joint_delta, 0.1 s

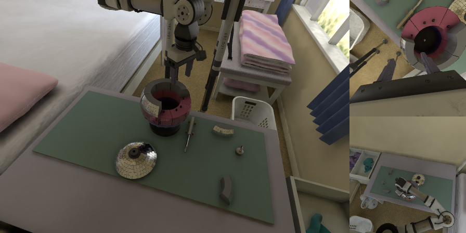R joints 66 96 -76 136 -75 95 11, 563 13 232, -1 -1 -100, 86 -51 0, 68. Torso joints 648. Base. Camera 1069 97 604, -64 -12 -76, -26 96 7

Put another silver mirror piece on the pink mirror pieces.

R489503497491499498512500 B500500500
